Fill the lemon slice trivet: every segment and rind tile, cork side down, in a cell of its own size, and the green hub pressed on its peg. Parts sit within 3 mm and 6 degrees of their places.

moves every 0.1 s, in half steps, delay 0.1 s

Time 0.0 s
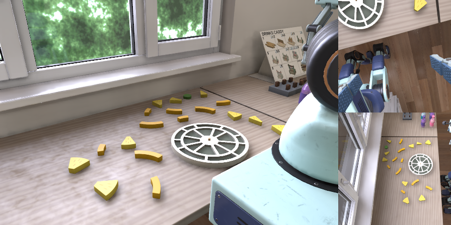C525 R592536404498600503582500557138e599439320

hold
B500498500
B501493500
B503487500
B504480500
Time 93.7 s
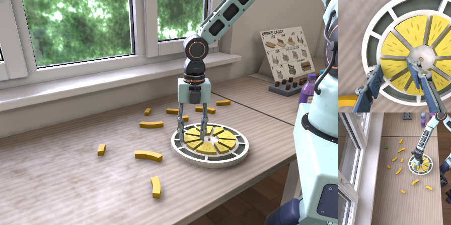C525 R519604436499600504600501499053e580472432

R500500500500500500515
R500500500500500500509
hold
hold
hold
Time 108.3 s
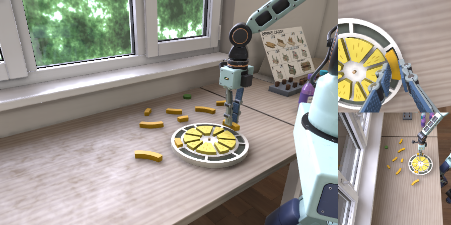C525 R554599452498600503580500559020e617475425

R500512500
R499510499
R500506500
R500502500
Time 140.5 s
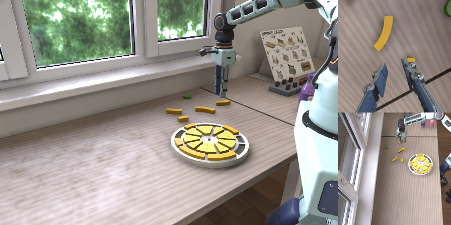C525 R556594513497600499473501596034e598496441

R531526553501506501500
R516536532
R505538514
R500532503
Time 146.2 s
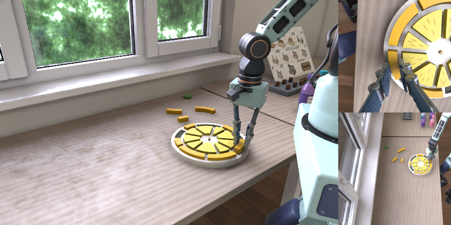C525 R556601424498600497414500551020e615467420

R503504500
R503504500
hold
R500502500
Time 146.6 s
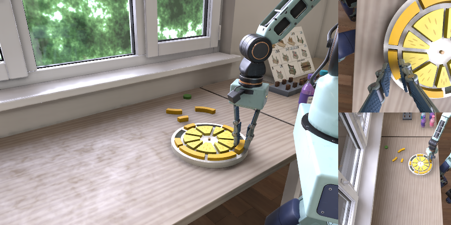C525 R556602424498600498414499550020e615467420

hold
hold
hold
R500500500500500500514
hold
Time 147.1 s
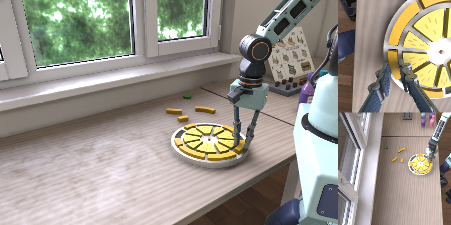C525 R556602424498600498414500551020e615468420

hold
R500500500
hold
hold
R499482501
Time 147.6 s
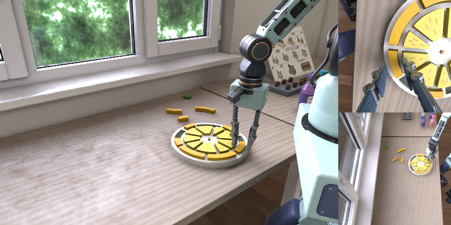C525 R556602424498600498414500551034e615468420

R496462507497502500500
R487458521497506500500
R472466540500512500500
R460478557500518500500
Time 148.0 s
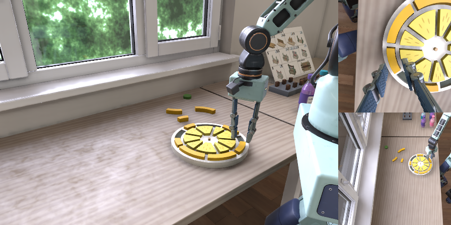C525 R555596426498600497415500552034e616464417

R450490566500520500500
R445500573500524500500
R448506573500526500500
R450506575501528501500
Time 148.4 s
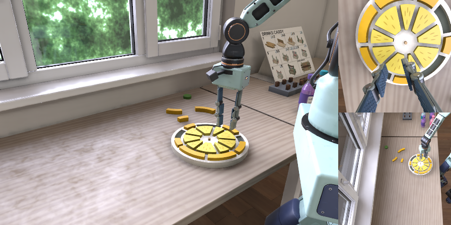C525 R545593440498600497424501565034e610468423

R448504573501528501500
R447504575503530500500
R447502575503530500500e447526528
R447502572501528501500
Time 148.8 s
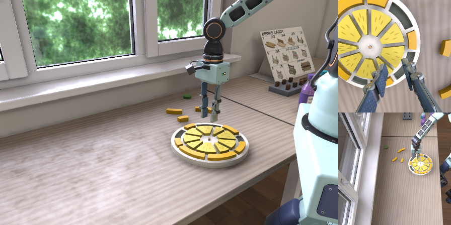C525 R533594457497600497440501580034e601475431

R447502572501528501500
R448502571503524500500
R450504569503520500500
R459516558501516501500
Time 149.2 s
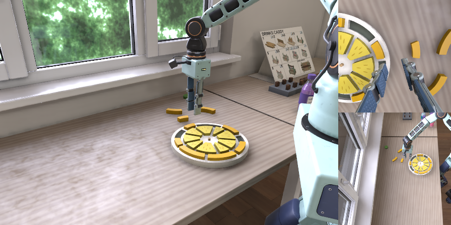C525 R522595472497600498458501591034e590483437

R469528543501512501500
R482534525503508500500
R491534511
R499530501
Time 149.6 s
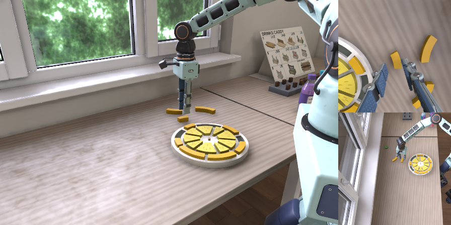C525 R515600482497600498467501594034e581491441

R500524500
R500520500
R501514501
R501506501
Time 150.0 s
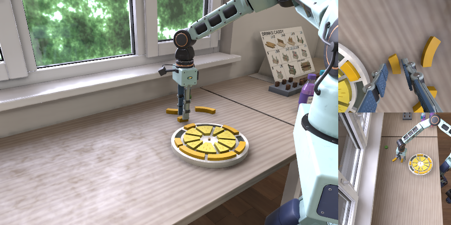C525 R514606482497600499467500594034e580495442

hold
hold
R500500500500500500480
hold
hold
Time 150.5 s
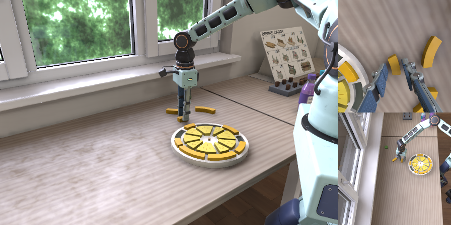C525 R514606482497600499467500594031e580495442

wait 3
R500500500500500500494
hold
hold
R500482500
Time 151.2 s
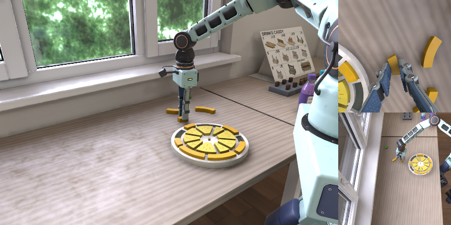C525 R514606482497600499467500594019e580495442

R500462500500502500500
R506450495500512500500
R515448486500522500500
R523458475499530501500
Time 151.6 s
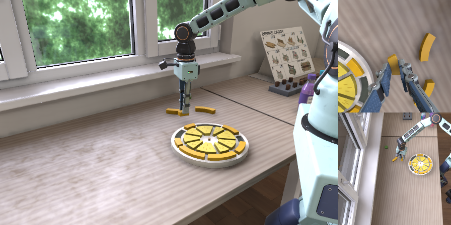C525 R515598482496600500473499596019e582491440

R531474468497534500500e519454479
R533488468499536499500
R532496470499536499500
R532500470497536500500
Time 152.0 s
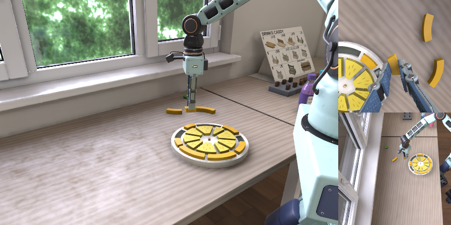C525 R522593475496600500498499600019e586480436

R529500473499536501500
R526500472500534500500
R526500472499534499500
R529500475499534499500e519484488
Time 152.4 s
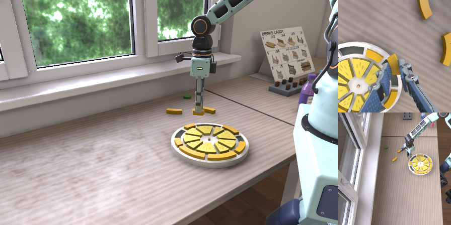C525 R528593469496600501525500597019e590474432

R526500475500536500500e527490491
R525500474500536500500
R528500474499534499500
R528500474497534500500
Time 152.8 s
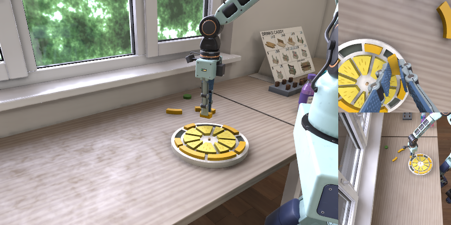C525 R534593463497600502551500586019e594470429

R528500474499536501500
R526500475500536500500e515482483
R526498475499534499500e523490487
R526500475499534499500
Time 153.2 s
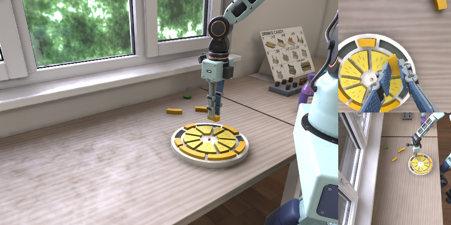C525 R540593457497600503572500569019e597465425

R528500474500536500500
R526500472500536500500e519484482
R529500473500534500500e527492485
R531502471499534501500
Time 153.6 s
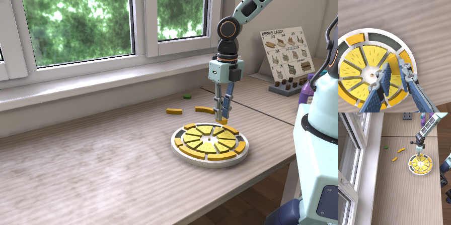C525 R546593451498600503588500548019e600462422

R531502468500536500500
R532500467499536499500
R535500464499536499500e515482478
R536504463500532500500e526490481
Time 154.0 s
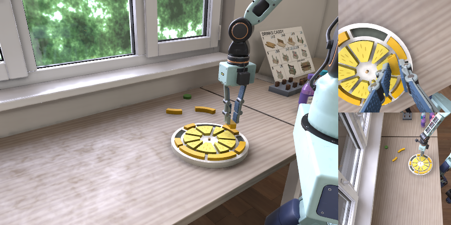C525 R554593443499600504598500518019e604457416

R535510464500526500500
R523520475497518500500e514506498
R510526488497510500500e519524515
R503524497e518526519
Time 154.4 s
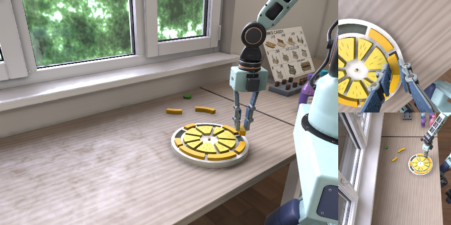C525 R559596438499600503600501504019e607456414

R500518500e512520516
R500514500501500499500e511516512
R501510499
R501508499e508510506
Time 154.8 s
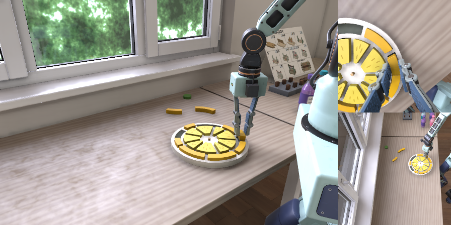C525 R560600438500600503600500503019e610462418

R500506500
hold
hold
hold
R499502501501500501500
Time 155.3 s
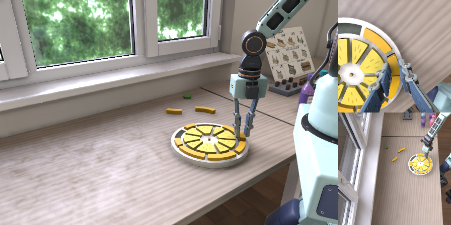C525 R560601438500600503600500504019e611463419

hold
R499504501
hold
R500504500
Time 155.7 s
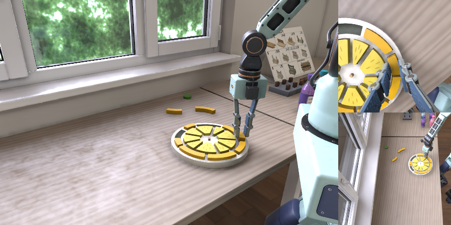C525 R559602438499600504600501504019e611464419

hold
hold
R500500500500498500500
hold
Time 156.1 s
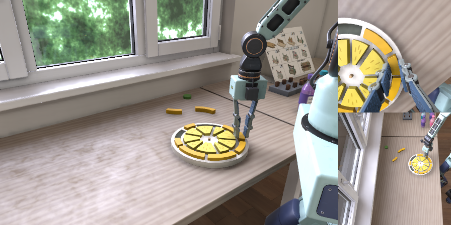C525 R559602438499600504600501503019e611464419

hold
R500500500500500500515
hold
hold
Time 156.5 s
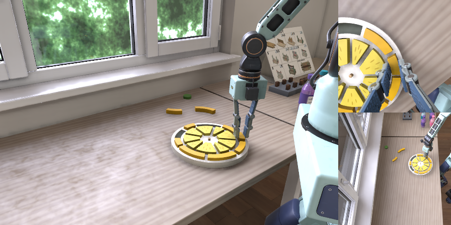C525 R559602438499600504600501504020e611464419

hold
hold
hold
R501482501
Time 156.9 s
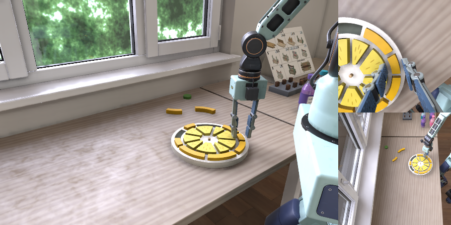C525 R559602438499600504600501504034e611464419

R498464507
R492458527500492500500
R487464548499480499500
R483480563499472499500
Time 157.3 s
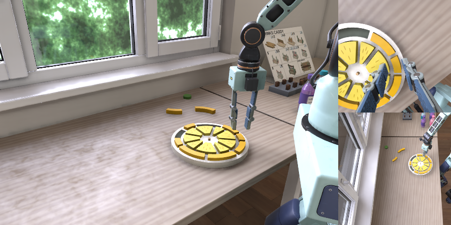C525 R558595442499600504600500509034e612461416

R478494573500468500500
R477502574500464500500
R478504570500464500500
R478502567501464501500
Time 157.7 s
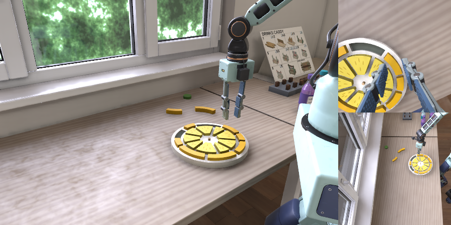C525 R554593458499600503594500534034e613469422

R477502566503462500500
R480502563503464500500
R480504563501464499500
R483504563501464499500
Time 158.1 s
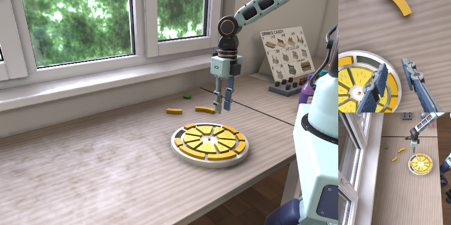C525 R549594472497600502581501558034e612478429

R480504563501462501500
R480504566501462501500
R480504569503464500500
R478504576503466500500
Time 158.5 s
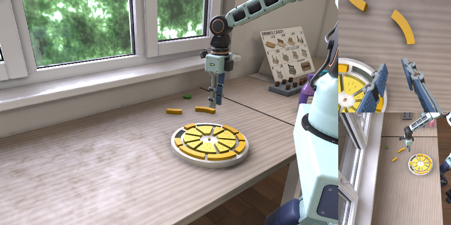C525 R545595486497600501561501579034e607488435

R479506574503468500500
R480516566501472499500
R483524552501478499500
R491532534503488500500
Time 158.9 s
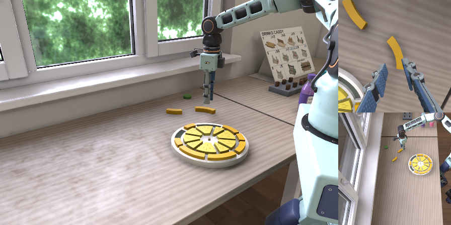C525 R540597501497600500542501591034e598498441

R497534517
R498532504503498500500
R497526500
R499520499
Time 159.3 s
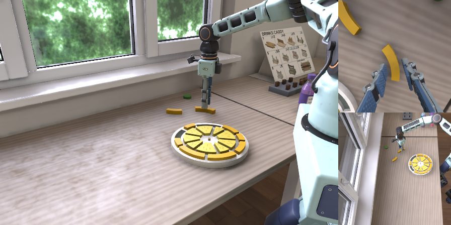C525 R539604505497600501538500593034e594505443

R500512500
hold
hold
hold
R500500500500500500479
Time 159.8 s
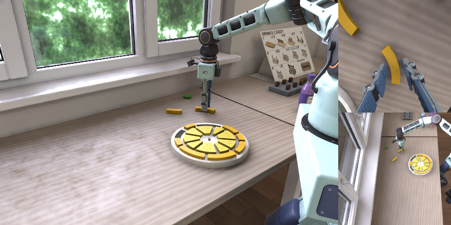C525 R539607504497600501538500593034e594506443

hold
hold
hold
hold
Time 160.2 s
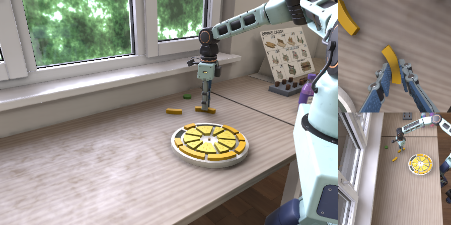C525 R539606504497600501538500593020e594506443

hold
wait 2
R499482499
R499462496
R499448482500498500500
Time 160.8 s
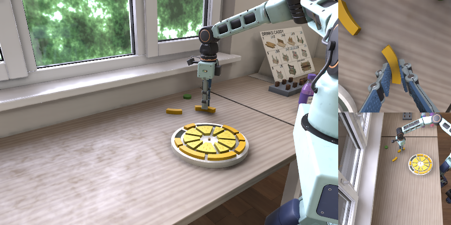C525 R539604504497600501538500593019e594506443

R498446463499494501500
R498460439499488501500
R497480421499486499500
R496492411499484499500
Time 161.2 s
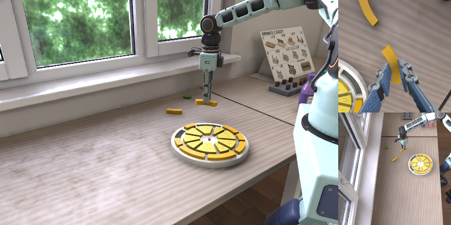C525 R538594494496600502532500595019e600496440

R497494409497482500500
R497498409497484500500
R497500418497486500500
R496504429497488500500
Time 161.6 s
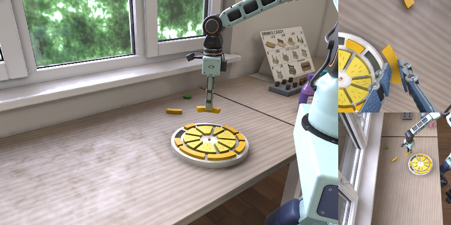C525 R538593474497600501520499598019e606487435

R495510445499492501500
R497518465
R499524482499498499500
R500524492
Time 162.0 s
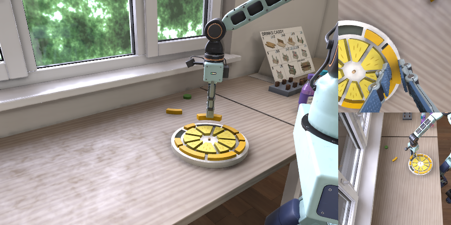C525 R537596464496600501515500599019e608484433

R499518499
R500512500
R500510500
R499508499
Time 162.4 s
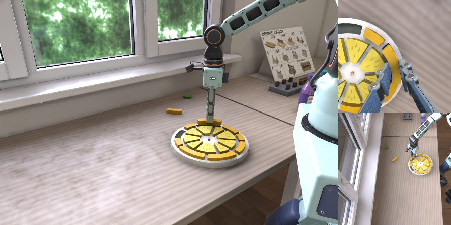C525 R537600463497600500515500599019e607486434

R499506499
R500504500
hold
hold
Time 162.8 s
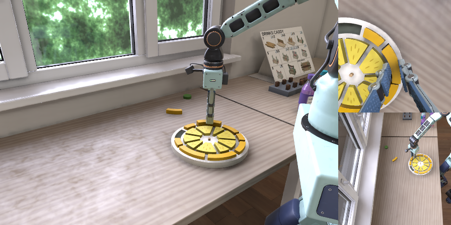C525 R537601463497600500515500599019e607487435

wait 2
R499502499499500501500
hold
R500502500
R500502500
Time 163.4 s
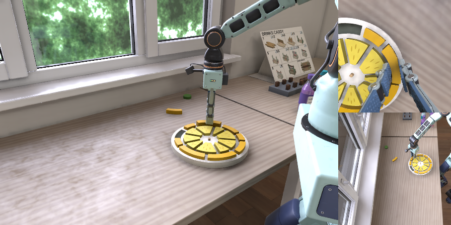C525 R537602463496600500515501599019e607488435

R500504500
hold
hold
hold
R500500500500500500515
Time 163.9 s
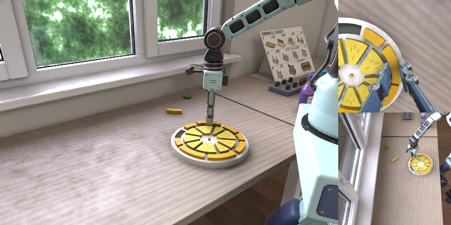C525 R537602463496600500515501599019e607488435

hold
hold
hold
hold
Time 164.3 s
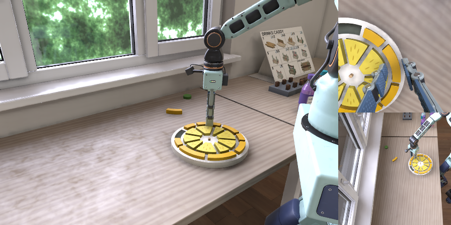C525 R537602463496600500515501599034e607488435

hold
R500484500
R496468504
R484460518
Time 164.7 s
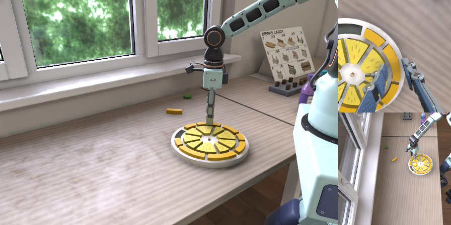C525 R537600463496600500515501599035e607487435

R472462535
R460476551
R453492561501502499500
R444500566
